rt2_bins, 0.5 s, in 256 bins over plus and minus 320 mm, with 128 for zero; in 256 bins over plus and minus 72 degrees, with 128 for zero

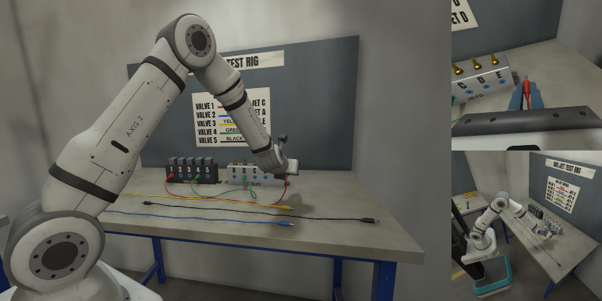R 740 -160 100, 89 0 -46, 0 -100 1, 12. Base. Camera -58 -398 370, 82 53 -21, 53 -85 -6

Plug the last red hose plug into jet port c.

0 124 176 116 128 145 152 255 128 128 128
